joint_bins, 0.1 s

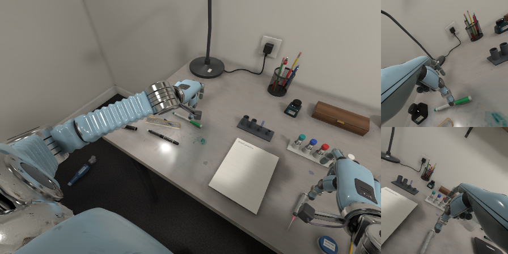R joints 62 69 -87 141 -5 -77 111, 481 -118 98, 19 16 -97, 98 0 19, 50, tips 16 38 127, 16 140 127, 7 69 81, -9 63 72, -20 61 62. L joints 14 54 -14 118 17 -62 54, 559 298 69, 10 -4 -99, -98 -19 -9, 50, tips 16 -38 127, 16 -140 128, 7 -69 81, -9 -63 72, -21 -61 63. Torso joints 324. Camera 132 42 537, 54 35 -77, 55 -84 0

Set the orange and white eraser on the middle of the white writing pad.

128 133 128 124 126 136 130 119 128 128 128 128 128 128 128 128 128 128 128 128 128 128 128 133 128 128 115 127 133 125 118 128 128 128 128 128 128 128 128 128 128 128 128 128 128 128 130
